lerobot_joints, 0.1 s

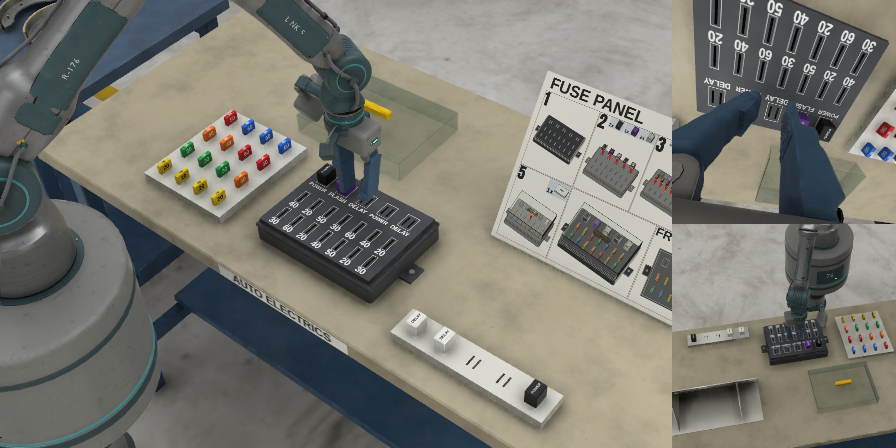R joints 35 42 104 2 34 -25, 479 -304 108, 0 2 -100, 18 98 2, 30. Torso joints 305. Base. Camera -552 -984 1221, 59 41 -70, 50 -86 -8
{"j1.pos": 34.5, "j2.pos": 41.8, "j3.pos": 104.3, "j4.pos": 1.7, "j5.pos": 34.4, "j6.pos": -25.5, "grip.pos": 33, "t1.pos": 305.0, "forward.pos": 0.0, "left.pos": 0.0, "turn_left.pos": 0.0}

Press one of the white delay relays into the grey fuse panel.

{"j1.pos": 40.1, "j2.pos": 41.6, "j3.pos": 104.8, "j4.pos": 1.2, "j5.pos": 34.2, "j6.pos": -30.6, "grip.pos": 35, "t1.pos": 305.0, "forward.pos": 0.0, "left.pos": 0.0, "turn_left.pos": 0.0}
